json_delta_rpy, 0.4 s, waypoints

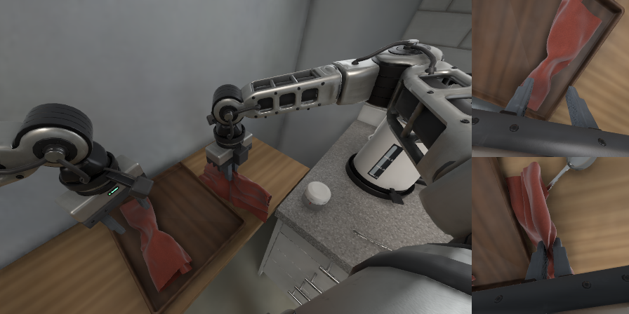R 408 -134 67, 0 0 -100, 41 -91 0, 10. L 354 105 103, 0 0 -100, -62 78 0, 50. Base. Head -22 45. Camera 115 -31 443, 66 -27 -71, -38 -93 0

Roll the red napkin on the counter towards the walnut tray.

{"right": {"position": {"x": 8.3, "y": -16.1, "z": -21.1}, "rotation": {"roll": 0.0, "pitch": 0.1, "yaw": 0.8}}, "left": {"position": {"x": 0.2, "y": -0.1, "z": 0.0}}, "base": {"forward": 0.1, "left": 0.0, "turn_left": 0.0}, "head": {"pan": 0.1, "tilt": 0.0}}
